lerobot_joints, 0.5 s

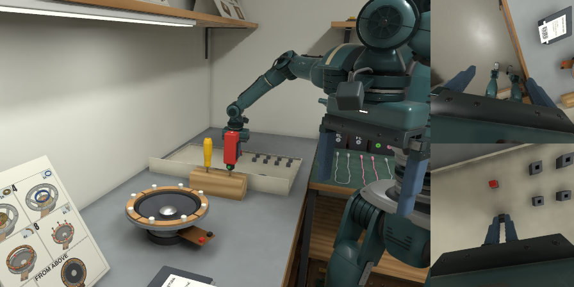R joints 78 113 -133 63 115 -46 86, -3 -754 34, -12 -8 -99, -58 81 0, 12. L joints 101 32 -84 96 -79 101 -115, 457 120 335, 0 0 -100, 0 -100 0, 110. Torso joints 471. Base. Camera 852 353 524, -53 -79 -30, -83 55 2
{"right_j1.pos": 78.3, "right_j2.pos": 112.5, "right_j3.pos": -132.7, "right_j4.pos": 62.8, "right_j5.pos": 114.9, "right_j6.pos": -46.4, "right_j7.pos": 86.0, "right_grip.pos": 11, "left_j1.pos": 101.3, "left_j2.pos": 32.5, "left_j3.pos": -83.6, "left_j4.pos": 96.2, "left_j5.pos": -79.0, "left_j6.pos": 101.2, "left_j7.pos": -114.6, "left_grip.pos": 100, "t1.pos": 470.9, "forward.pos": 0.0, "left.pos": 0.0, "turn_left.pos": 0.0}

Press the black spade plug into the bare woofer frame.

{"right_j1.pos": 72.3, "right_j2.pos": 115.6, "right_j3.pos": -120.4, "right_j4.pos": 66.5, "right_j5.pos": 111.4, "right_j6.pos": -52.6, "right_j7.pos": 81.8, "right_grip.pos": 0, "left_j1.pos": 101.3, "left_j2.pos": 32.4, "left_j3.pos": -83.6, "left_j4.pos": 96.1, "left_j5.pos": -79.0, "left_j6.pos": 101.2, "left_j7.pos": -114.7, "left_grip.pos": 100, "t1.pos": 470.9, "forward.pos": 0.0, "left.pos": 0.0, "turn_left.pos": 0.0}
